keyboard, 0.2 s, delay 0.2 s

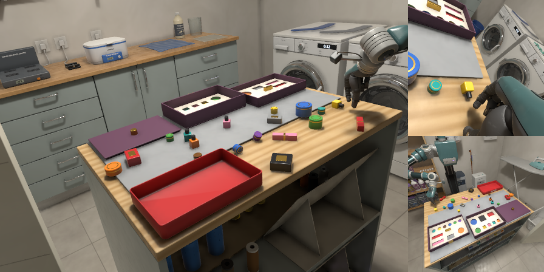R 434 400 944, 1 100 0, 8 -1 100, 20, tips 15 23 124, 15 71 125, 6 44 74, -10 40 66, -22 39 59. Base. Camera 449, -5 45 89, 99 10 0

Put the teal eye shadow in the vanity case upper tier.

> a17 r8 w6 x1
